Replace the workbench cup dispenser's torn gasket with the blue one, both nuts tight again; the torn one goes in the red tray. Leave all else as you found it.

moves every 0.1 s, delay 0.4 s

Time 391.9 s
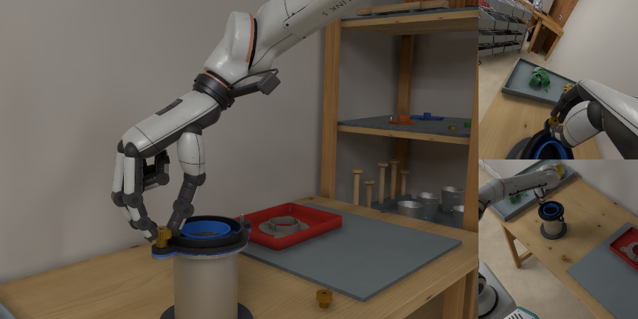C510 R467551417498600500405498467012t520549676i534584677m508580677r486558584l470558576e578454372

R501500498501520500500r500502499
R501500498500519500500
R501500498500518500500
R500501498500516500500
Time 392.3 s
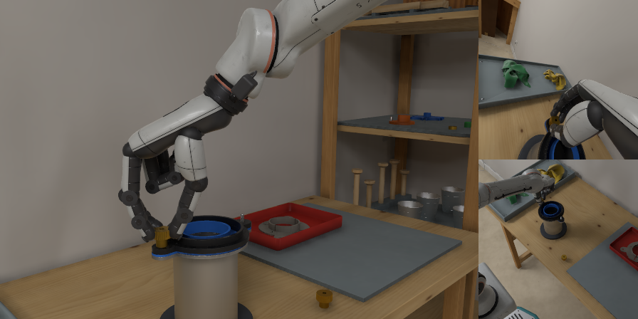C510 R468551419498600501401498511011t520549676i534584678m509580677r486560580l469559572e587450363

R500501498500516500500
R500501498500517499500
R501501498500519499500
R501501498500520499500
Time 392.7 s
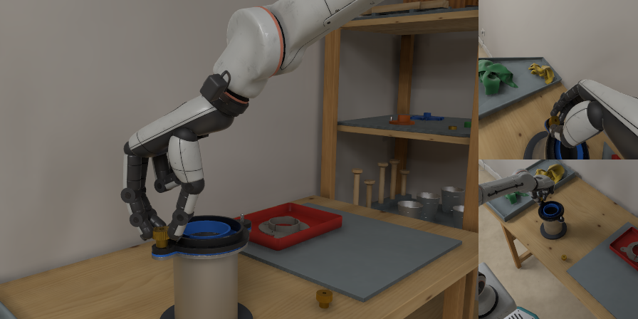C510 R469551419498600502407497538014t520548676i535585678m508581678r486561579l469560572e590449359

R500501498500522499500
R500501498501527499500
R500501498501531499500
R500501499501536499500
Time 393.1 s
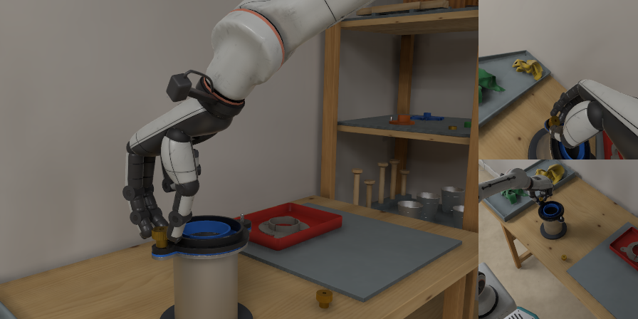C510 R470551420498600502420498560016t520546676i535586679m508582678r486561579l469560572e590449358

R500501499500542499500
R500501499500546499500
R499501500500547499500
R499501500500547499500
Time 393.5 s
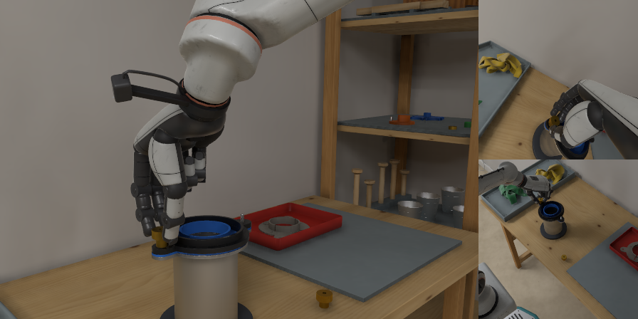C510 R472551420499600502451498587017t520546676i535586679m508582678r486561579l469560572e586450357

R500501500500547498500
R500501500500545498500
R500502500499539499500
R501501501499529499500t503509498i498495498m500497498
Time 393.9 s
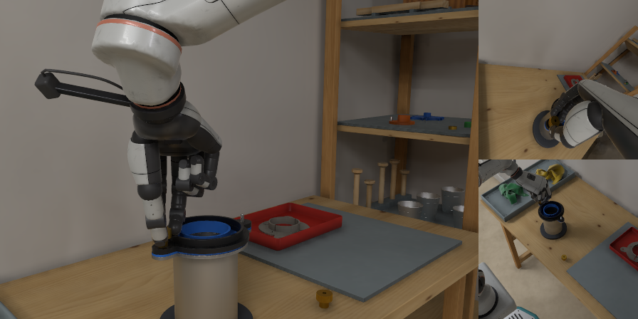C510 R475551419500600502516498599017t520546677i535586679m508582678r486561579l469560572e570455359

R501501501499517499500t501503499i499498499m500499499
R501500501t501500500i500501500m500501500
Rt500497500i501503500m500503500r500500501l500500501
Rt501498500i500504500m500504500r500499502l501499502
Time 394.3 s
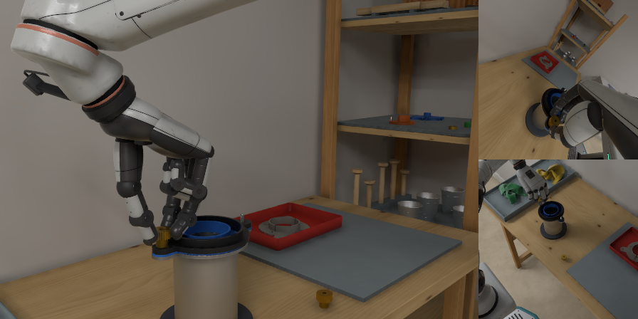C510 R476551416502600501569498572017t519546676i535586679m508582678r486561579l469560572e550466363

Rt501496500i500505500m500505500
Rt501494500i500507500m500509500r500498505l501498505
R502499499t501493500i499509500m501510500r500498507l501498506
Rt501496500r500498508l500499506
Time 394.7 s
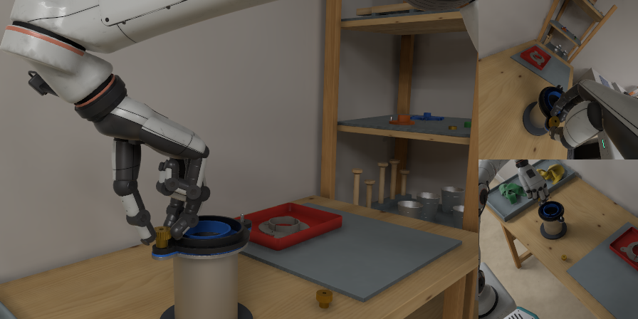C510 R476551416503600500576498566021t519543677i535587678m508584678r486561580l469560573e546470366

Rt501499500i499502500r500500503l500500502
R501497500r500500503l500500502
R502488501r500500503l500500502
R504478502500498500500
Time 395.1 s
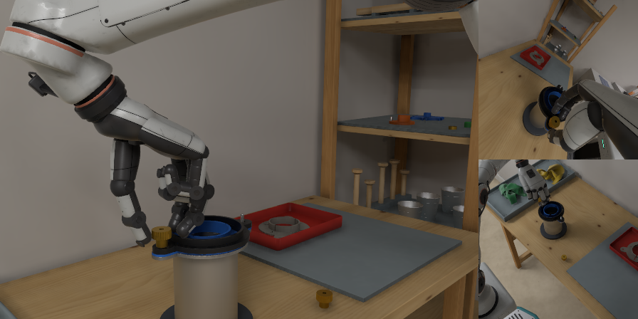C510 R476551416503600500576497565038t520536677i534596678m509595678r486558587l470557579e546470366

R515474507500489500500r500499502l501499502
R526479512500478500500r500499502
R535486515500472501500
R538493515501470501500l500500501
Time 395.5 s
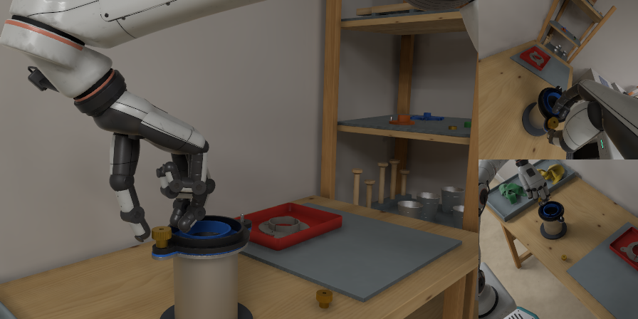C510 R476548416503600500575498566040t521536677i533597678m509597678r486558592l469557582e546470366

R540496517501468500500
R540497518501466500500
R541499519500465500500
R541501518500465500500
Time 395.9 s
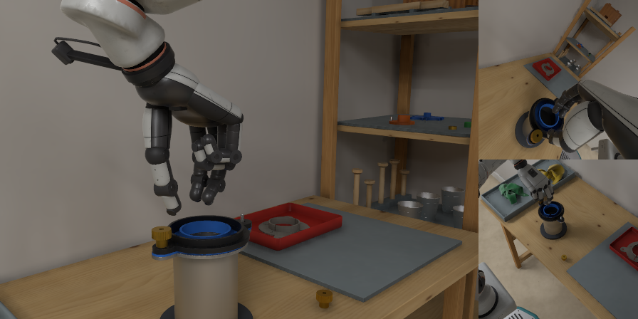C510 R487540423502600501550498587040t521536677i533597678m509597678r486557594l470556584e562458363

R539503517501467501500
R536504515501469501500
R530505512501473501500
R525505511501477501500
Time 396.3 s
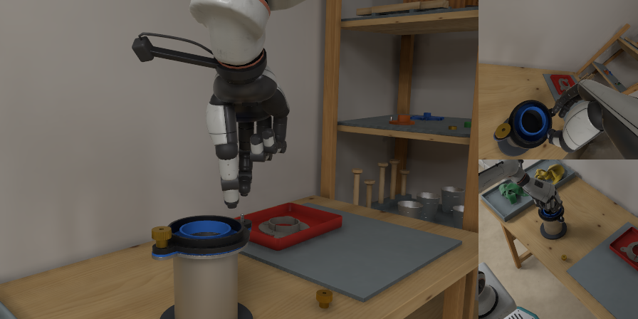C510 R501540432502600501500499600040t521536677i533597678m509597678r486557594l469556585e591449357

R521505509501480501500
R518504508500482501500
R516504508500484501500
R515505508500485501500
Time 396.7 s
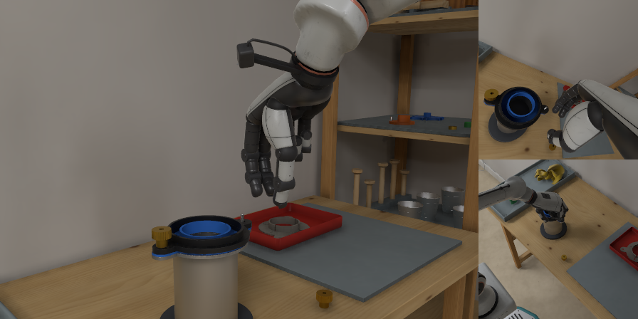C510 R513542439501600502457499590040t521536677i533597678m509597678r486557594l469556585e610449347

R514506507501486500500
R513506506500487500500
R512506506500486500500
R512506506500485501500
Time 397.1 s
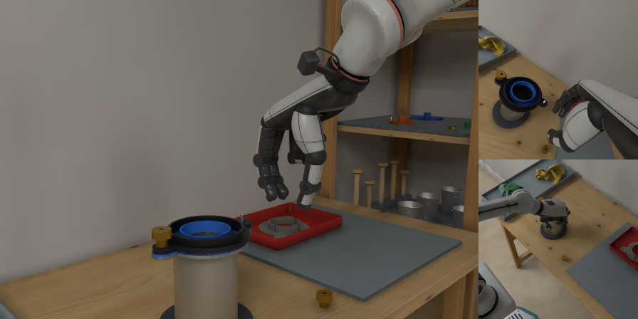C510 R519544442500600502434498575040t521536677i533597678m509597678r486557594l469556585e613450341

R512508506500484500500
R513510506500483500500
R513511507500481500500
R514514507500479500500
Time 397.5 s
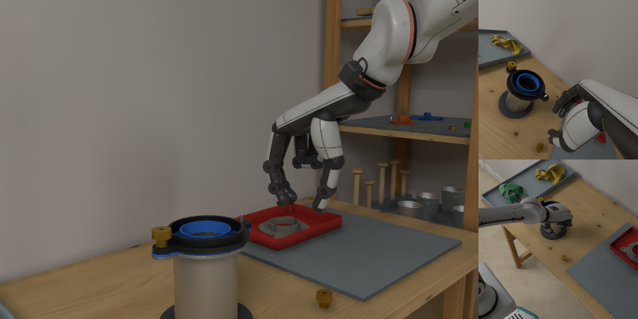C510 R523547444499600503420498559040t521536677i533597678m509597678r486557594l469556585e610449341

R513518506499477500500
R513523506499474500500
R512529506499471500500
R510535505499468500500
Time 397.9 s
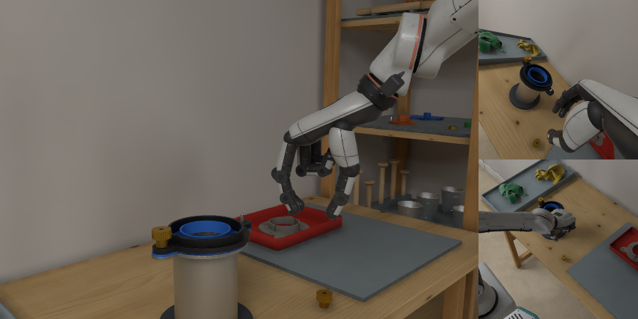C510 R527551446498600503407497536040t521536677i533597678m509597678r486557594l469556585e605449345

R507539504500468500500
R504539502500472499500
R502534500499476499500
R501528499499480499500
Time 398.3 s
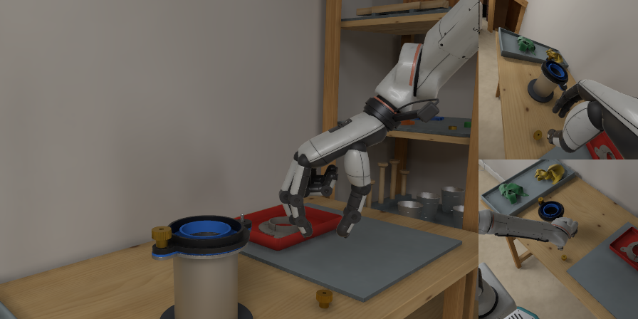C510 R531562447497600502400497496040t521536677i533597678m509597678r486557594l469556585e599449361

R501521499500485500500
R501515499500489500500
R501509499500493500500
hold
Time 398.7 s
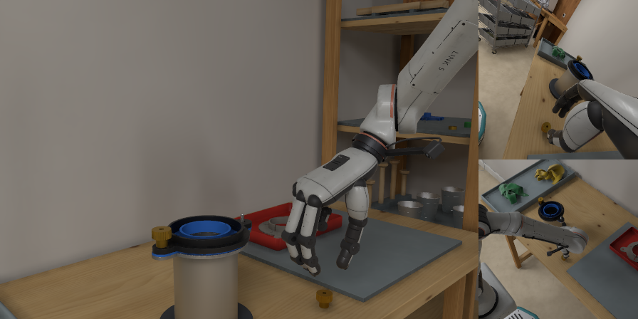C510 R532578446497600500410497456040t521536677i533597678m509597678r486557594l469556585e593454382

hold
hold
hold
hold
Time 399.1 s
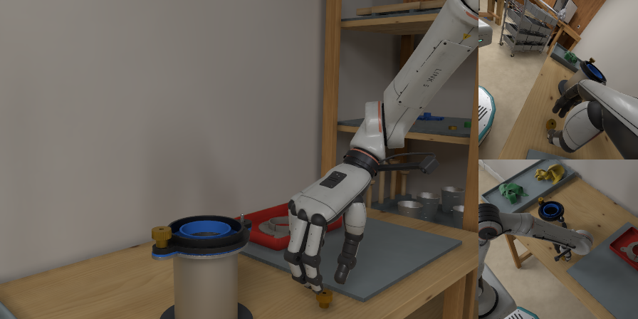C510 R532584445497600500417497444040t521536677i533597678m509597678r486557594l469556585e590458391

hold
R500500499
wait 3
R500504500
R499509500
R499512500
R499510499
R500508498500500500500
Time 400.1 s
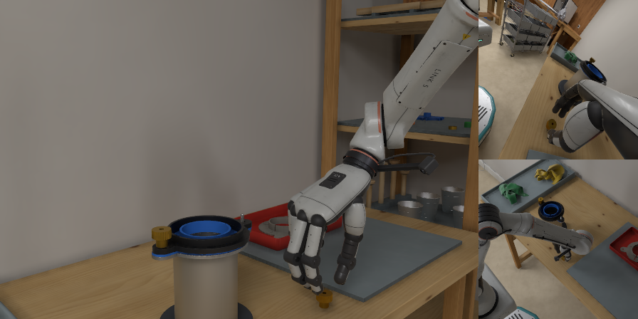C510 R532584445497600500417497444040t521536677i533597678m509597678r486557594l469556585e590458391

R500505499
hold
R501500499
R501499499t500503500i500498500m500498500
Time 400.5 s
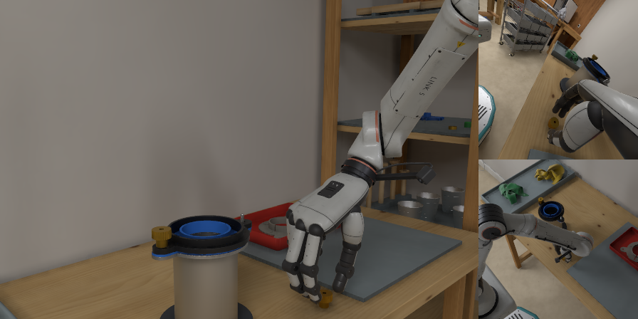C510 R531588445497600499417497444040t521536677i533597678m509597678r486557594l469556585e589460393

Rt500505500i500496500m500495500
Ri500495500
Rt500504500i500495500m500495500
Rt500504500i500495500m500495500
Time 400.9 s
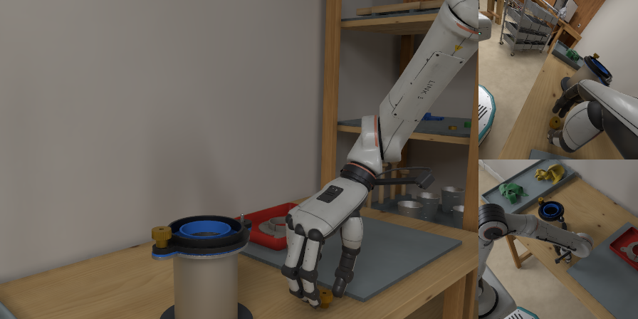C510 R531590445497600499417497444040t521536677i533597678m509597678r486557594l469556585e588460394

Rt500504500i500495500m500495500
Rt500504500i500495500m500495500
Rt500499500i500495500m500495500
Ri500495500m500501500
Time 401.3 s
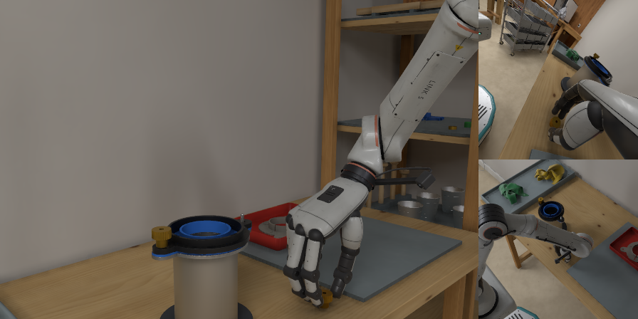C510 R531590445497600499417497444029t521541677i533591678m509591678r486557594l469556585e588460394

Rt500504499i500499499m500499499
R501500500t501511498i500499499m500497499r500501497l501500498
Rt501512497i499498499m499495498r500500496l501501496
R501498499t501510498r500500496
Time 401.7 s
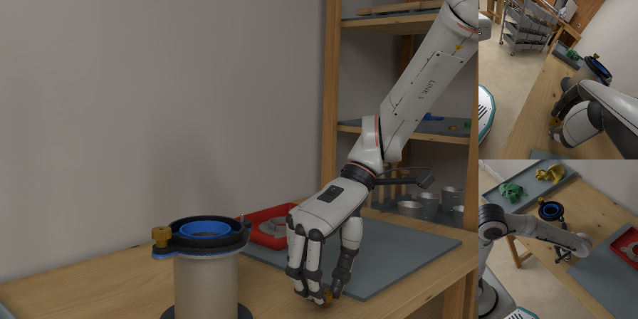C510 R531590445497600499417497444021t521543677i534586678m509586678r486557594l469556585e588460394

R500495499i499496499r500500496l501501496
R500492500r500500496l501501497
R500489500r500500496l500501497
R501487499r499501496l500500497
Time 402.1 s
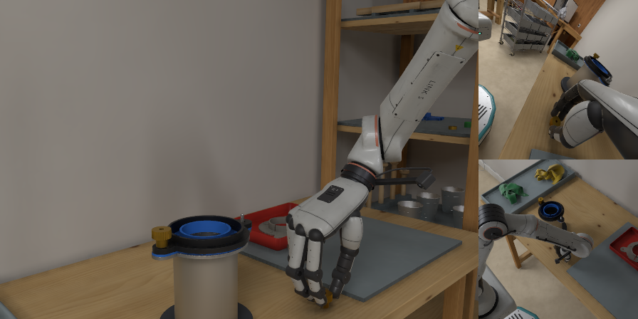C510 R531590445497600499417497444019t521545676i534585678m509586678r486557591l470556582e588460394

R501486499t500510497i499495498m500495498r499501496l500500497
R500488499t500511497m500494498r500501496l500501497
R500493499t501512496i499494498r500501497l500501497
Rr500502498
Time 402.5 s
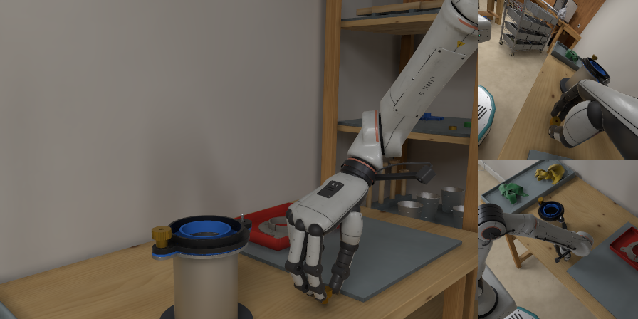C510 R531587445497600500417497444019t522545677i533585678m508586678r486557586l470558578e589459393

Rt501512497r499502498l500501498
Rm500493497
R501497500r499502499
R500488500500498500500
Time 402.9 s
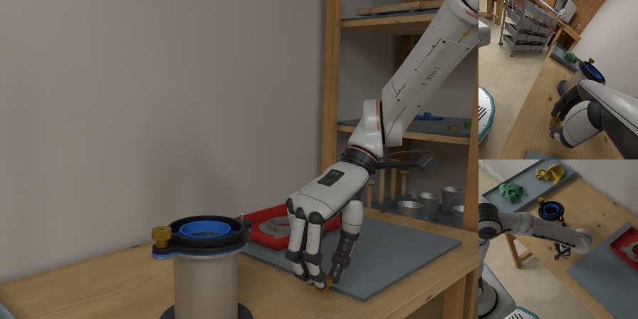C510 R531583445497600500417497444019t521546676i533585678m509586678r486558581l469559574e590458390

R500478499500496500500
R499466499500494500500
R498457499500492500500
R496451499500491500500
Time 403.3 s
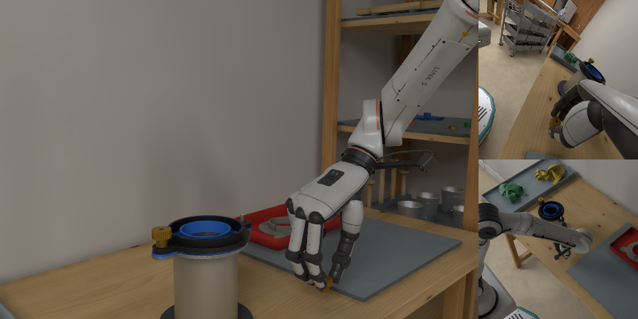C510 R531582445497600499417497444019t521546677i533585678m509586678r485560580l469560572e590458390

R493449499499490499500
R486452499499489499500
R479456499499488499500
R469465498499488499500
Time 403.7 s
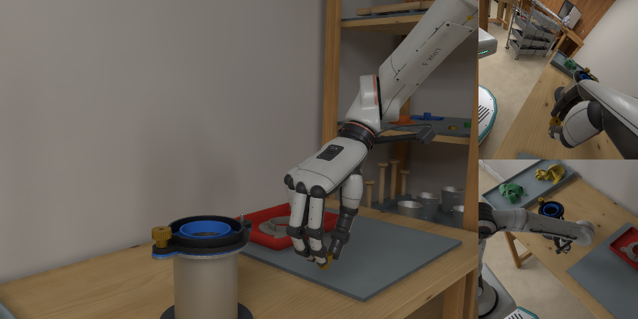C510 R530569445497600500422497437019t521546677i533585678m509586678r485561580l469560572e591456386

R461475497499488500500
R457488497499489500500
R456497496499491500500
R461503496500493500500
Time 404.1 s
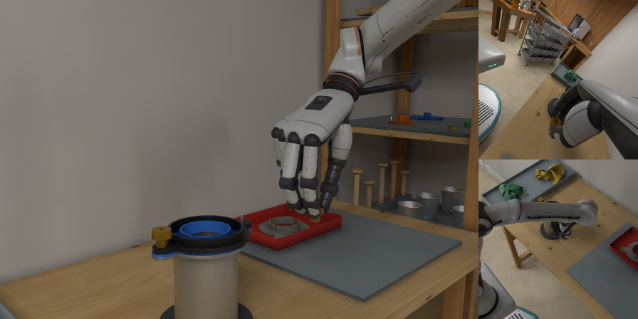C510 R525549444497600500433498426019t521546677i533585678m509586678r485561580l469560572e589455383

R469505497500494501500
R479507497500496501500
R487509498500497501500
R495505499
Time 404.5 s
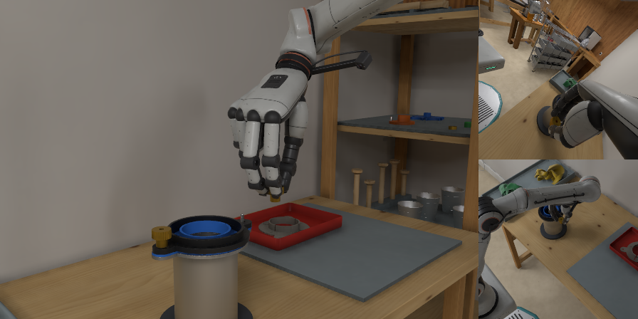C510 R507542442498600498446497416019t521546677i533585678m509586678r485561580l469560572e580460390

hold
R501499499
hold
hold
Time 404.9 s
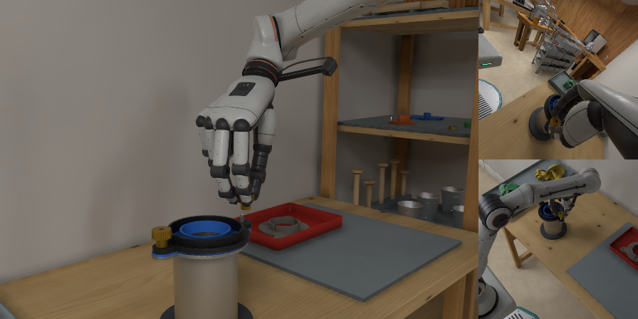C510 R497546441499600498452498412019t521546677i533585678m509586678r485561580l469560572e573464394

R500501500
R499503500
R499503499
R500502499
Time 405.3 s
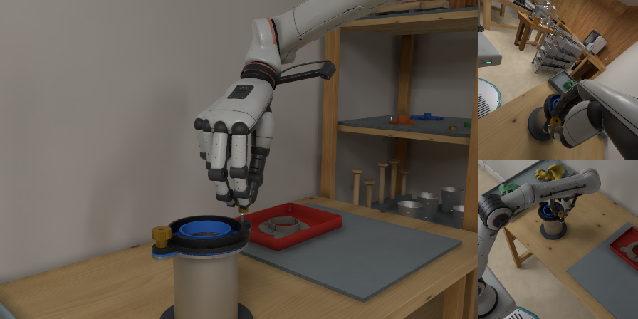C510 R496546441498600498453497412019t521546677i533585678m509586678r485561580l469560572e573464394

R500501500t500512497i499495499
hold
R500500499
R500500498
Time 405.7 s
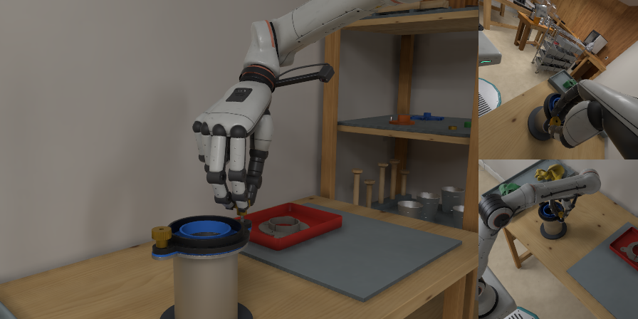C510 R496548441498600498453497412019t521546677i533585678m509586678r485561580l469560572e572465394

R501500498
R502499498
R503499500
R502499501
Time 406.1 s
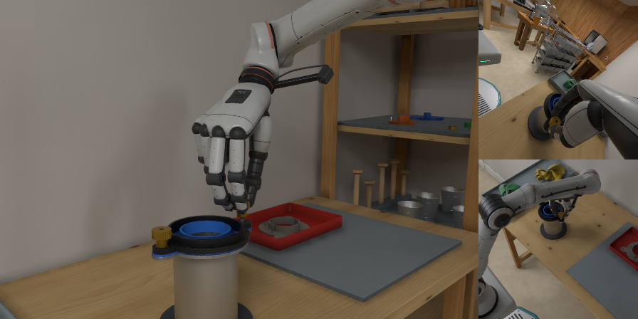C510 R496548441498600498453497412019t521546677i533585678m509586678r485561580l469560572e572465394

R500500502
R499499501
R500500500
R500502498
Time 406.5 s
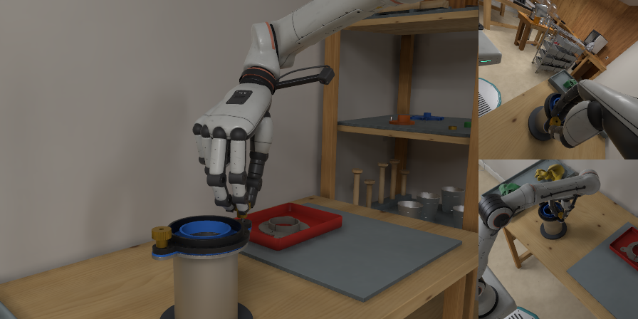C510 R496548440498600498453497412019t521545677i533585678m509586678r485561580l469560572e573464394

R501503498
R501503499
hold
hold
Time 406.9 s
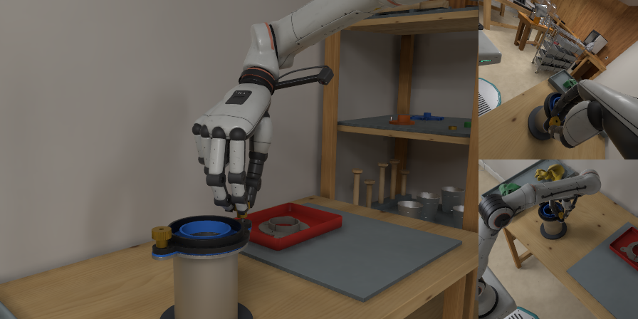C510 R496549441498600498453497412019t521546677i533585678m509586678r485561580l469560572e572465395

R500501500500511501500t499515496i499493498l501499501
R500502500500524501500t500523493i498490497m500490496
R501502499501535500500t500524492i498489496m500489496
R501501499501543500500t501525492i498488496m499488496
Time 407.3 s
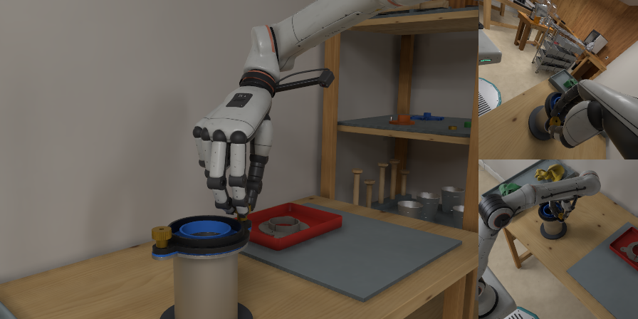C510 R496550441498600498453497412019t521545677i533585678m509585677r485561580l469560572e572465394

R501501499501547501500
R501501500501548501500
R501501500502544501500
R500501500502540501500
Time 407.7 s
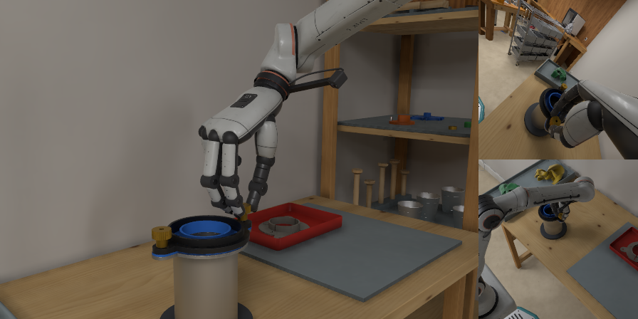C510 R495550442498600499422498437018t521546677i534584678m509585677r485561580l469559573e578460388

R500501500502533501500
R500501500502528501500
R500501500502525500500
R500501500502522500500
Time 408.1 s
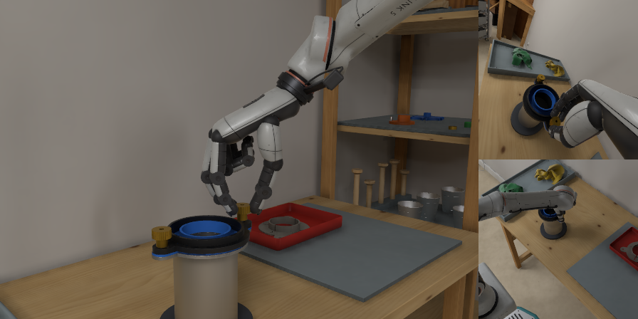C510 R496550445498600500400498499017t521545677i534584678m508584677r485561580l469559573e589451371

R500501500501520500500
R500501500501518500500
R500502500501517500500
R500502501501517500500
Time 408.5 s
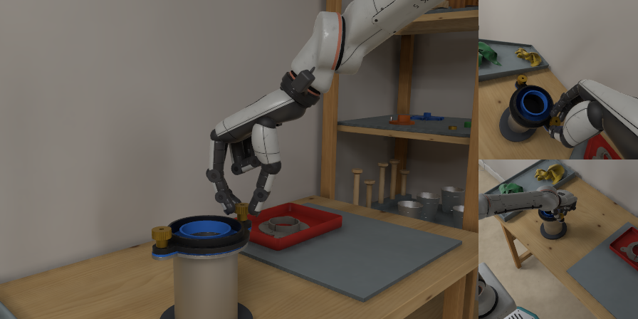C510 R497550447498600501408498540017t521545677i534583678m508584678r485561580l469559573e596449360

R500502501501516499500
R500502501501517499500
R500502501500518500500
R500502500500520500500
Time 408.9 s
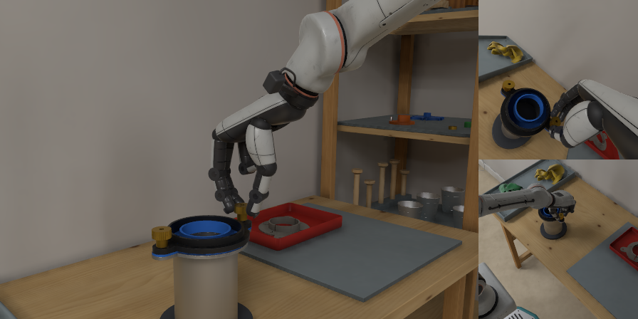C510 R498550447498600502422497563017t520545677i534583678m508584678r485561580l469559573e598448356

R500502500500523499500
R500502501501526499500
R500502501501532499500t504526492m500489495l500501500
R500501501500539499500
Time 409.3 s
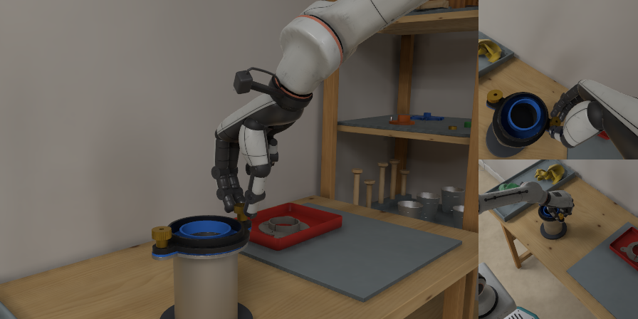C510 R499550448499600502441498581017t520545677i534583678m508584678r485561580l469559573e598448355

R500501501500544499500
R500501501500546498500
R499501501500548498500
R499502501500549499500
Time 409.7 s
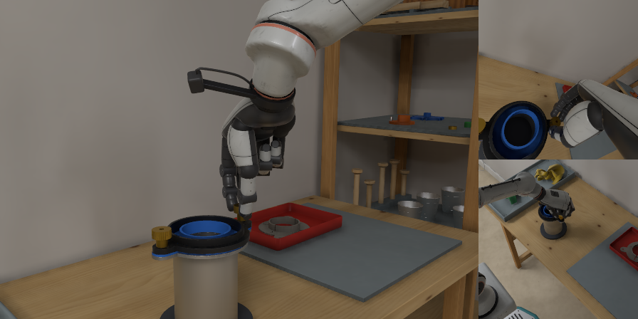C510 R501550447500600502481498598017t520546677i534583678m509585678r485561580l469560572e594449358

R500502501499550499500
R500501501499550499500
R500502501499546499500
R501502501499538499500
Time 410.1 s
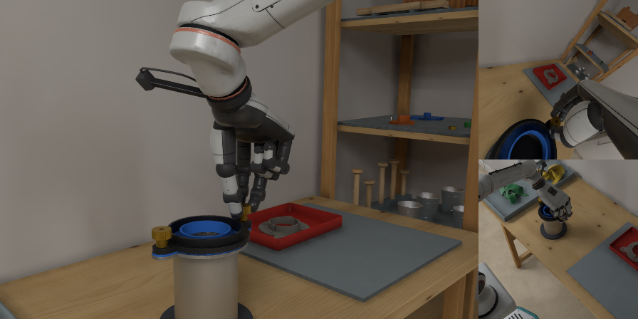C510 R504550445501600502548498588017t520546677i534583678m509585678r485561580l468560572e576453365

R501502500499528499500t503518495i498492497m500491496
R501501500499515500500t501505499i499497499m500497499
R501500500499503500500t500499500i500501500m500501500
R502497500499488500500t500498500
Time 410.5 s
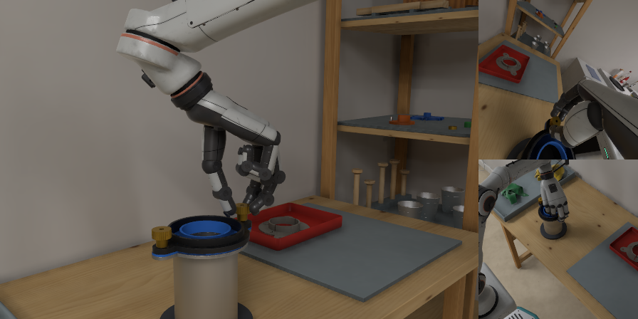C510 R504550442502600501594498535017t520547677i534584678m509586678r485561580l468560572e558464376

R502494500499475500500t500498500i500501500m500501500
R502492499500463500500t500498500i500502500m500502500
R501493499501454500500t500495500i500507500m500506500r500499502l500499502
R502495499501451501500t501494500i500507500m500507500r501497505l501497504
